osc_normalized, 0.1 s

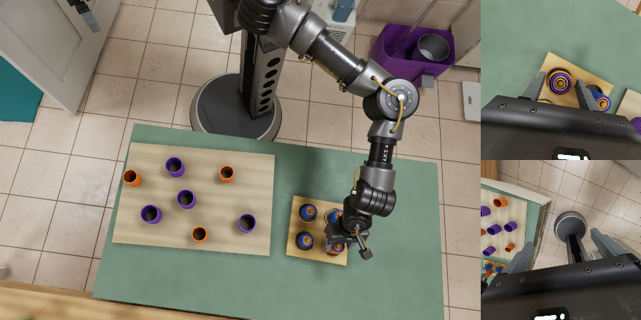R 453 60 427, 0 0 -100, 0 -100 0, 110. L 50 864 82, 13 37 -92, 94 -34 0, 58. Camera 363 748 1101, -14 -25 -96, -91 41 3

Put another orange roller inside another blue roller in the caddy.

[0.000, 0.000, 0.000, 0.000, 0.000, 0.000, -1.00, 0.013, -0.026, 0.074, 0.000, 0.000, -0.007, -0.06]
